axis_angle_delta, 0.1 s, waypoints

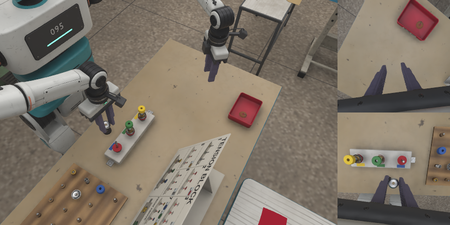R 359 -67 103, 0 0 -100, -3 -100 0, 31. L 534 338 130, 0 0 -100, 73 -68 0, 44. Base. Camera 801 -361 915, -30 48 -83, 82 58 3

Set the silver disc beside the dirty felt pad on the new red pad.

right position: 0.6 -0.1 0.0; rotation: 0.00 -0.01 1.00 4.6; gripper: 2.6
left position: 0.0 0.0 0.0
base: -0.1 0.0 0.0
